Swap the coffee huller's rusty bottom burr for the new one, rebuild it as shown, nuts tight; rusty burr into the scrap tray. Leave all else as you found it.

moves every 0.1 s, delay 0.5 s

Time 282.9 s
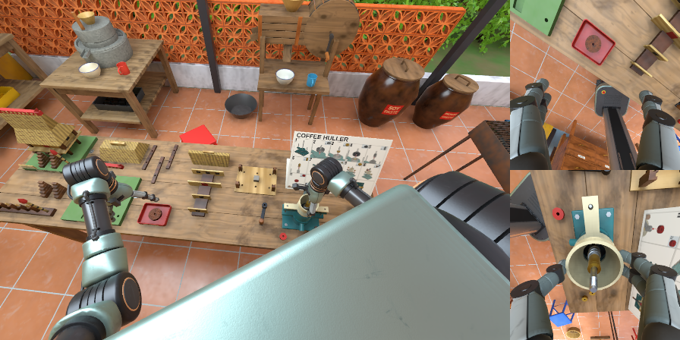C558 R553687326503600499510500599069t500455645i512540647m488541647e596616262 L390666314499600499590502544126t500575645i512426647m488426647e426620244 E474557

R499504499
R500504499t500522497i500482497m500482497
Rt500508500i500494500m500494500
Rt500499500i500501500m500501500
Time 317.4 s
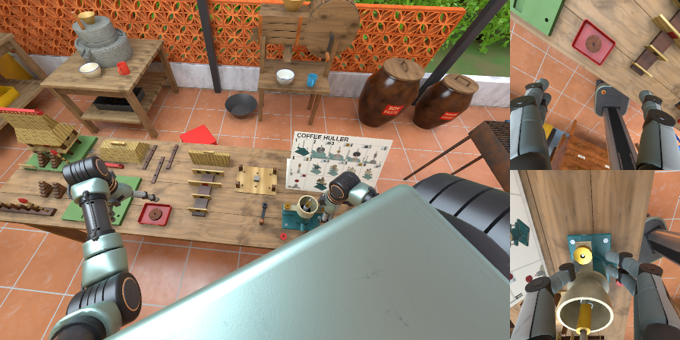C558 R568696324496600501492501400035t500470647i512523647m488523646e608606260 L391666314499600499590502544126t500575645i512426647m488426647e427620245 E474557

R468497506t500499500
R469498497m500491498
R476499488m500495499
R494500481i500494499m500499500
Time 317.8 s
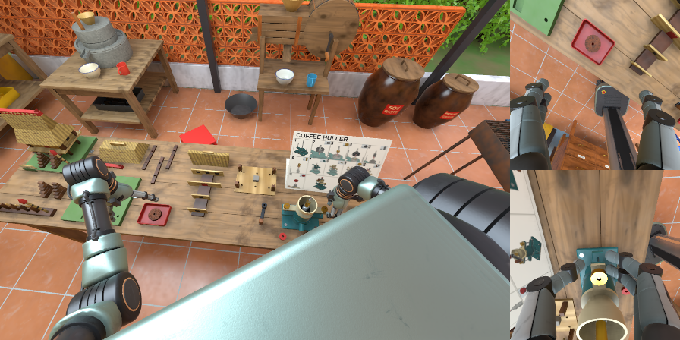C558 R575697329497600500492500400030t500477645i512523647m488524647e612601266 L390665314498600499590502544126t500575645i512426647m488426647e425620244 E474557

R512501478i500498499
R526500484
R532499494
R533501502i500501500
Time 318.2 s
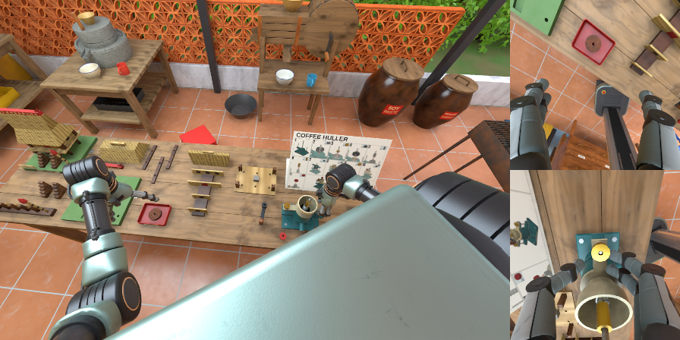C558 R565696330497600500492500400031t500476645i512526647m488523646e604610265 L390666315499600499590502544126t500575645i512426647m488426647e426620245 E474557

R522500511t500509499
R505499519
R489498521t500501500
R475497515
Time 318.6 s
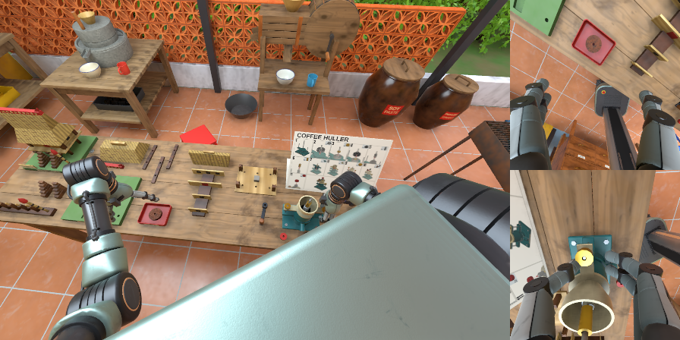C558 R570696324497600501492501400037t500468646i512522646m488523647e610605261 L391666314499600499590502544126t500575645i512426647m488426647e427620244 E474557

R466496508
R468497498m500489498
R474497491i500494499m500491498
R493498483i500491499m500498499
